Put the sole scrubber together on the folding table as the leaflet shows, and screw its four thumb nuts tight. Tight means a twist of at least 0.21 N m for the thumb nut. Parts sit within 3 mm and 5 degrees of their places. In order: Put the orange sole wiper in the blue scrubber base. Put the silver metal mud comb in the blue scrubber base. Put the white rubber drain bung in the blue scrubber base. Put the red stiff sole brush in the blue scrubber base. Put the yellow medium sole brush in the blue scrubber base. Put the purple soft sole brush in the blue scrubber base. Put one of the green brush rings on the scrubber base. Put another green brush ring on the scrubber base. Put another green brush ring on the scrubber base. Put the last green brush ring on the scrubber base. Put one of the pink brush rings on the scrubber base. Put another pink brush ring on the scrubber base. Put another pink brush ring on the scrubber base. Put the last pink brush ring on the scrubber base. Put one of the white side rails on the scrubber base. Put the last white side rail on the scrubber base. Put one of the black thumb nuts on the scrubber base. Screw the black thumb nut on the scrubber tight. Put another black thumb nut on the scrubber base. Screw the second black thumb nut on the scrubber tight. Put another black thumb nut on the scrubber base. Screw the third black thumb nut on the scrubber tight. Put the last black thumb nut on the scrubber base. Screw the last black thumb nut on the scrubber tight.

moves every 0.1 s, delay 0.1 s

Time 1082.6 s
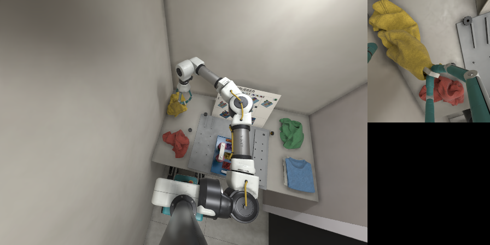C566 R500723388500600490546491412074t500389694i515503701m499503697e562641331

R497498496506485489500
R497498496505486489500
R498498497505488491500
R498498497504490493500
R499499497503493494500
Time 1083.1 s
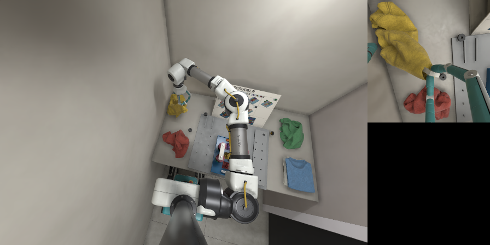C566 R501722388517599500562489422074t500389694i516502701m500504696e556636331

R499498498502494496500
hold
hold
hold
hold
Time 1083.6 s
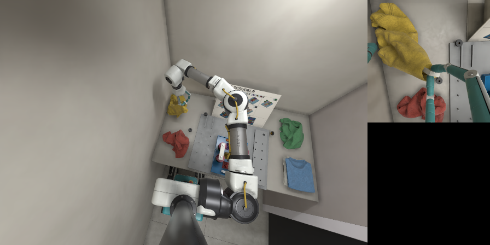C566 R501722388520598503566488426074t500389694i516502701m500504696e555635331

hold
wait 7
R500503498502498500500e502498500
R501506498504495500500
R503510496506492501500
R504514495507490502500
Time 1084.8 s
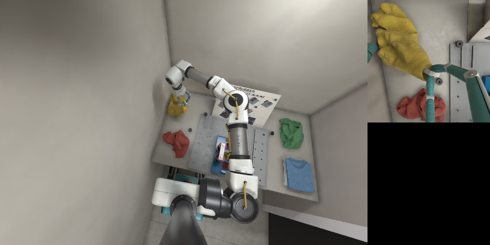C566 R502724388520598506568490427074t500389694i516502701m500504696e557634330

R506517494509487502500
R506518493510486503500
R507519493510484503500
R507520493510484503500
R507521494510484503500
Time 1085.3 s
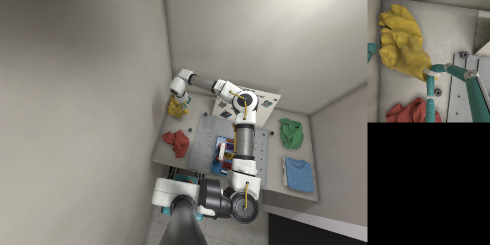C566 R504730388515597520579500439075t500389694i516502701m500504696e566633329

R507521494511484503500
R507521494511484503500
R508521493511484503500
R507521494512485503500
R507521494512485503500
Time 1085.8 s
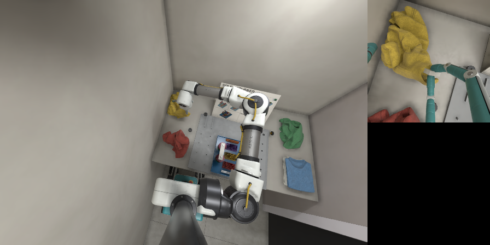C566 R506739387505593536590511459075t500389694i516502701m500504696e577635327

R506521494513486503500e520506494
R506522494514486503500
R505522495514486503500
R505522496515487504500
R506523496515487504500
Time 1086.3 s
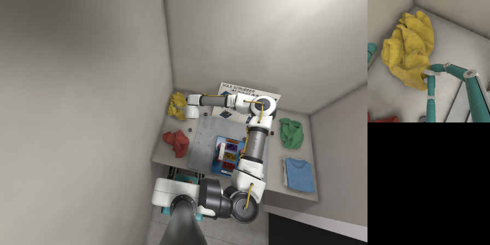C566 R508748387491584554596521483076t500389694i516501701m501506696e587638324

R506523496515487504500
R505523496515487504500
R505523496515487503500
R504520497513489503500
R499517496511490503500e527543483
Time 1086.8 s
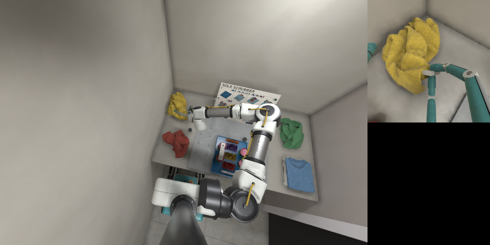C566 R509756386476570567596527506076t500389694i516500701m501506696e597652320

R495514496509492503500e537568469
R498513497509493503500e546592450
R504512499508494502500e544604434
R510510501509495501500e534597430
R511510501508495501500e522583433
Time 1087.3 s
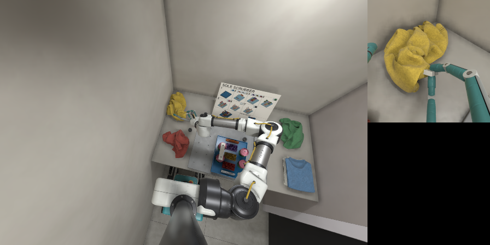C566 R507761386466561571593530519076t500389694i516500701m501506696e611684303

R508511500509494501500e512568440
R507511500509494502500e506556447
R505510500508495501500e502540458
R504508499506496501500
R501504499
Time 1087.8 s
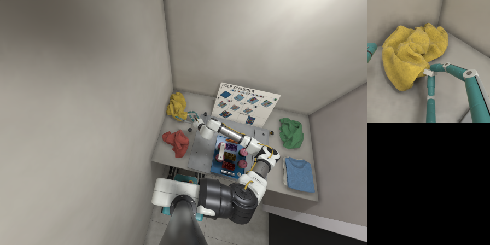C566 R510765386459553575591529529075t500389694i516500701m501505696e613705284

R500502499
hold
R499499499501500500500
hold
hold
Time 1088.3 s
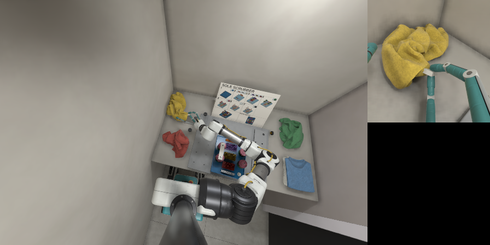C566 R510766386458551575591528532075t500389694i516500701m501505696e613707282

R499499500
hold
Ri510506500m489506503
Ri508505499m487508504
Ri507504498m486508504
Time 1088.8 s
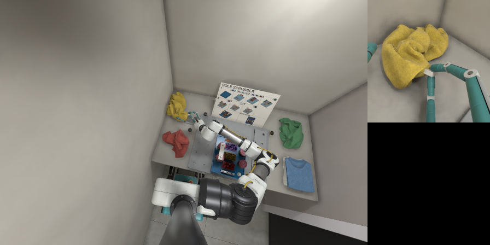C566 R510766386458551575591528532083t500389694i521504700m494509698e613707282

Ri510505500m494503501
Ri506503501m503498499
Ri504502502m507496498
hold
Ri499499500
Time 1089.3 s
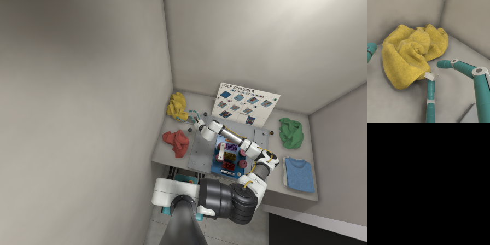C566 R510766386458551575591528532089t500389694i529508701m493510699e613707282

Ri499499500
hold
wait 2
R502499499e503503495
R506498498
R510497498498501501500e507501491
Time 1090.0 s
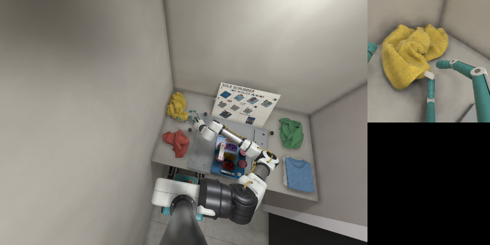C566 R511766386458551575591528532088t500389694i528507701m493509698e614707281

R511494497495503502500
R509493498490505504500
R505491499486507505500
R502490500484508506500
R500489499483509506500i499503499m499498500
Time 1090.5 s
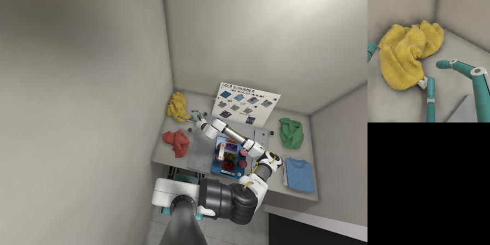C566 R515764386460558571591537521088t500389694i528507701m494509698e615704282

R499489499483509506500i498505499m498497501
R499488499482509506500i498506499m498497501
R500489500482509506500i499504499
R501488500482509506500m499499500
R501489500483509506500
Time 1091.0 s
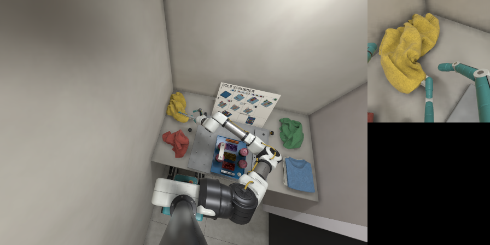C566 R516761385463571560588547499087t500389694i525513700m491506699e614701288

R500488501483509506500i500501500
R500490500484508506500
R500490501485508506500
R501492500488507505500
R500492500490506504500
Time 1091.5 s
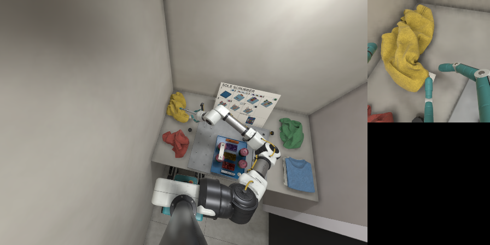C566 R516758385463579548583552478087t500389694i525514700m491506699e612698292

R500494499492504503500
R500496499494503502500
hold
R499498499
hold
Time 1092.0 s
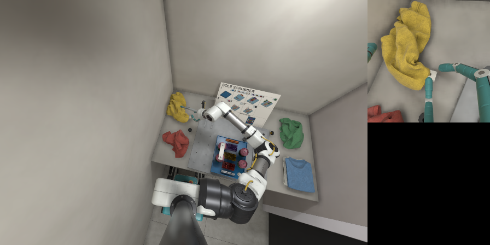C566 R517757384462582543580552471087t500389694i525514700m491506699e611698293

hold
hold
R497499500498502500500t500517506i499499500m486508500
R496499500495504500500t500523506
R494500501492507500500t500523504
R493500501490509501500t500514501i499500500
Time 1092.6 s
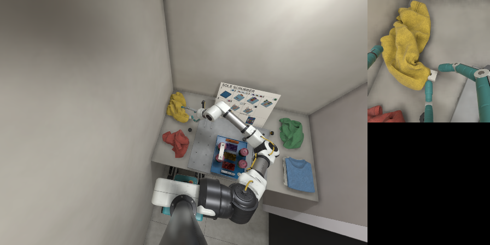C566 R516757384463583542579552468085t500404699i524514700m481511699e611697294

R491500502488512501500t500512500
R490499502487513501500t500512500
R489499503486514501500t500512500
R490500503485514501500t500512500
R490501503485514501500t500512500
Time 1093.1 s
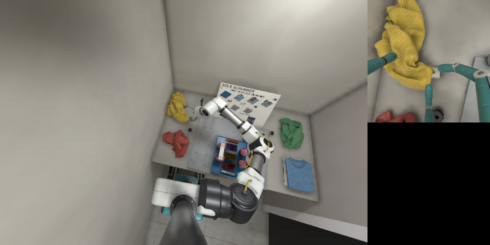C566 R514758385468589532571545446071t500429700i523514700m477514699e603697302

R491501503485514501500t500512500
R491500503485514501500t500512500
R491500503485514501500t500512500
R490500503486514501500t500512500
R490500503486514501500t500512500
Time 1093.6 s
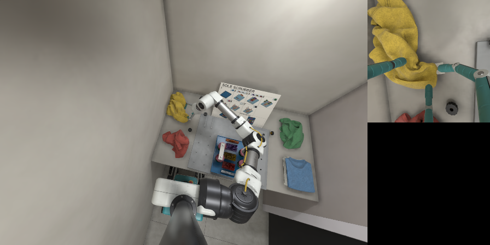C566 R511760385471594519557533425057t500449700i523514700m477514699e594696308

R491500503487513501500t500512500
R492501502488512501500t500512500
R493501502490510501500t500512500
R494500501491508500500t500501500i498499500m501499500
R495499501493506500500t500509497i487492496m513492496
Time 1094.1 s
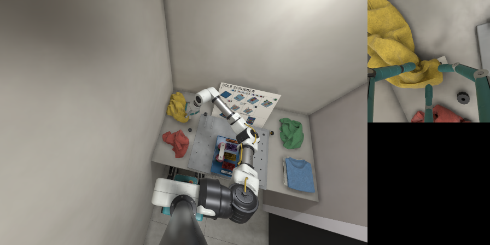C566 R508761385471596507543519412045t500468700i523514700m477514699e587696313

R496499501495505500500t500503500i501500500m499500500
Ri503502501m497502501
Rt500498501i505503502m495503502
Rt500502501i503502501m497502501
Rt500502500i501501500
